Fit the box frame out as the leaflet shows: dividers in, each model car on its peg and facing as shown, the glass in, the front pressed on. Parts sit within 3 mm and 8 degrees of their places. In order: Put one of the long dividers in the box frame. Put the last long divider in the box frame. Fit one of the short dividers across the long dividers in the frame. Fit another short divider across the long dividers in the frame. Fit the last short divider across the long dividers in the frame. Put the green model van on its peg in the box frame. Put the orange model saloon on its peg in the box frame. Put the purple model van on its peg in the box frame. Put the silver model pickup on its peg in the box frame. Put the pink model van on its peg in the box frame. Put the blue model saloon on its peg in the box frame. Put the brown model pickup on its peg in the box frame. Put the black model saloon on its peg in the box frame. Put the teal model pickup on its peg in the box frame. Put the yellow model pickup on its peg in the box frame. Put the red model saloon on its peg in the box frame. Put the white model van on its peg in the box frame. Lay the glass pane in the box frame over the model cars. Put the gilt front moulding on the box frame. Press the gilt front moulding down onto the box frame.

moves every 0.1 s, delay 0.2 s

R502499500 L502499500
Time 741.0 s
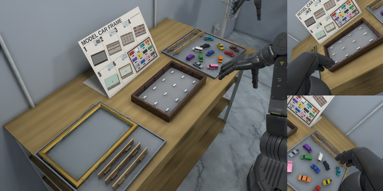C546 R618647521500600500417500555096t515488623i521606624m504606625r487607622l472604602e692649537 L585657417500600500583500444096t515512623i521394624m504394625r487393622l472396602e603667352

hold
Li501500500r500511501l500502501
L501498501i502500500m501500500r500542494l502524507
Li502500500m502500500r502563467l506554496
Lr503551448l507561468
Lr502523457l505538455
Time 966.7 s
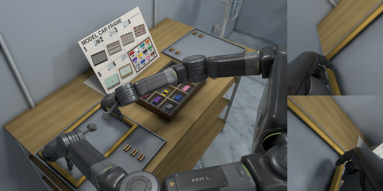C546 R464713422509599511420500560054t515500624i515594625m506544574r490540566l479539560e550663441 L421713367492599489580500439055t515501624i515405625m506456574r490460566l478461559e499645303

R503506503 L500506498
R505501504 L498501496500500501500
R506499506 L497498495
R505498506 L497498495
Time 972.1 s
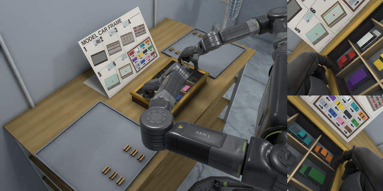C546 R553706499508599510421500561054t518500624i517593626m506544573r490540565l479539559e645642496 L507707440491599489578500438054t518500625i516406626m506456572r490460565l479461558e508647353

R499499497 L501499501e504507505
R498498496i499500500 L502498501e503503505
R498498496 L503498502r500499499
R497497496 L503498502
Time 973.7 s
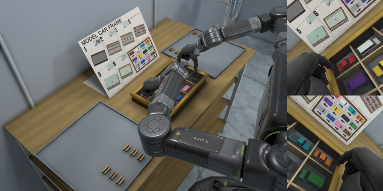C546 R552703498504600504421500561055t515499624i515594626m506544575r490540566l478539560e646640496 L508703441497600496579500439054t515499625i515405626m506456573r490460565l479461558e507651351

hold
L500499497
R500498498
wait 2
R504498505498500502500 L496498494501500499500
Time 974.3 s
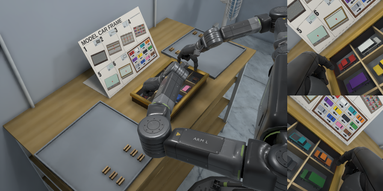C546 R552703497504600504421500561055t515499624i515594626m506544575r490540566l478539560e646641496 L508704441497600496579500439054t515499625i515405626m506456573r490460565l479461558e507651350

R509498510497500503500 L491497488503500498500
R511499511497500503500 L490499486503500497500
R508500507498500502500 L493501489503500498500
R504503504 L497503494
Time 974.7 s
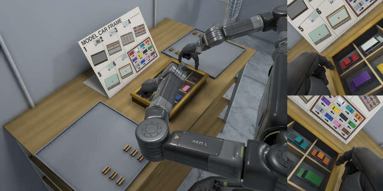C546 R554703501501600501421500561055t515499624i515594626m506544575r490540566l478539560e650638495 L505703438499600499579500439054t515499625i515405626m506456573r490460565l479461558e505652345

R502505502 L499505497
R500506500 L500506499
R500505499 L500505499
L501505499
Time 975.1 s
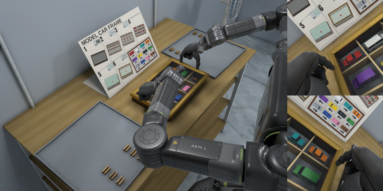C546 R555705502500600500421500561055t515499624i515594626m506544575r490540566l478539560e651637494 L504705437500600500579500439054t515500625i515405626m506456573r490460565l479461558e505653343

hold
R500498498 L501500499
R501493499t501500500 L500495498e498494498
R505492505498500502500i500499500 L496494493503500499500
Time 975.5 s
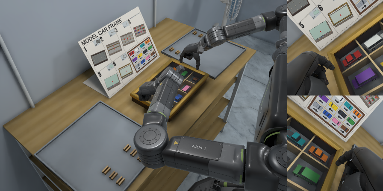C546 R555705502500600500421500561055t515499624i515595625m506544575r490540566l478539560e651637494 L505705437500600500579500439054t514499625i515404626m506456573r490460565l479461558e505654344

R509494510496500504500 L491495488505500497500
R510501511494500505500 L491502485506500495500
R508508508494500505500 L493508488506500495500
R504513504495500504500 L497513494505500496500
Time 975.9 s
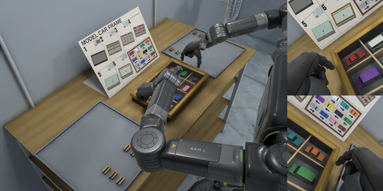C546 R557703505497600496421500561055t515499624i515594625m506544575r490540566l478539560e654635493 L502704434503600504579500439054t515499625i515404626m506456573r490460565l479461558e503653340

R501514500496500503500 L500514500504500497500
R496509494 L504510505503500498500
R494503491499500501500 L506503507
R495498492 L505498505
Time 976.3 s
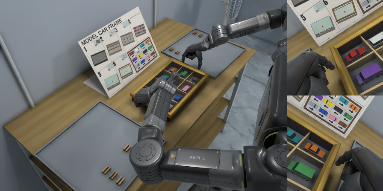C546 R558709505492599489421500561055t515499624i515594625m506544575r490540566l478539560e655634493 L502709433508599511579500439054t515499625i515405626m506456573r490460565l479461558e503658334

R497496494t501500500 L503496502
hold
Rt503500500
Rt504500500i502500500
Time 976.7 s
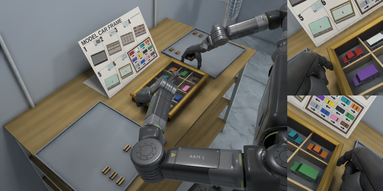C546 R557709504492599489421500562054t512500624i513594625m506544575r490540566l478539560e655634493 L503709434509599511579500439054t512500624i514405626m506456573r490460565l479461558e503658335

Rt505500500i503500500
hold
R499497498t506499501 L501497499
R502497501t506499501i503501501 L498498495
R504493504t506499501i503501501 L496494493
R505486505499499501500t505500500 L495487491501500499500
R507476507498500502500i500499500 L494476489502500498500e494486488
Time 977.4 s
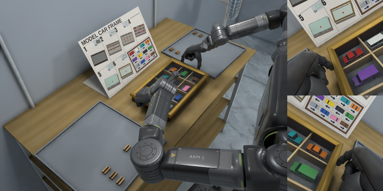C546 R557709505492599489421500561055t514499625i515594625m506544575r490540566l478539560e655634493 L502709434509599511579500439054t513500624i514405626m506456573r490460565l479461558e503658334

R511465509497500503500t498500500i498499500 L493465486503500498500e492482483
R514457511496500503500t496500500 L492457483504500498500e492480479
R517455512496500503500e522486487 L493456480504500497500e492480476
R518460512497500503500 L492460479504500497500e494483476
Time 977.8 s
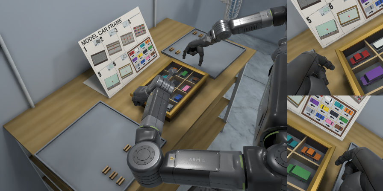C546 R560700508489598486421500561055t519499625i516594626m506544575r490540566l478539560e660630491 L500701430510599514579500439054t515500625i515405626m506456573r490460565l479461558e501654329

R517470511497500502500 L493470479503500497500
R513481509 L494481484
R506491504 L496492491
hold
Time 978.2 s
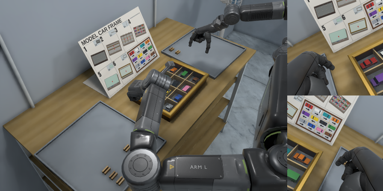C546 R567685513485597482421500561055t515499625i515594626m506544575r490540566l478539560e667624485 L497685423514597519579501439054t515500625i515405626m506456573r490460565l479461558e498648320

R500499500500500500500
R500499499 L500499499
hold
hold
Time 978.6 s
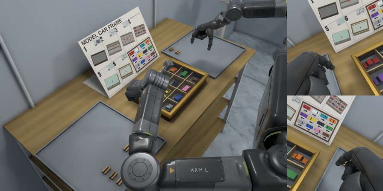C546 R568683514485597481421500561055t515499625i515594626m506544575r490540566l478539560e669624485 L496684421514597519579500439054t515500625i515405626m506456573r490460565l479461558e498647317

hold
hold
hold
hold
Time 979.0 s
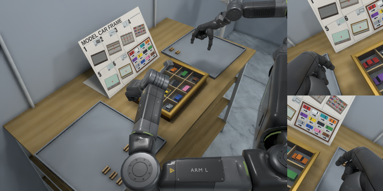C546 R568683514485597481421500561055t515499625i515594626m506544575r490540566l478539560e669624485 L496683421514597519579500439054t515500625i515405626m506456573r490460565l479461558e498647317

hold
hold
hold
hold
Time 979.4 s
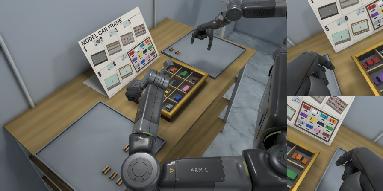C546 R568683514485597481421500561055t515499625i515594626m506544575r490540566l478539560e669624485 L496684421514597519579500439054t515500625i515405626m506456573r490460565l479461558e498647317

done
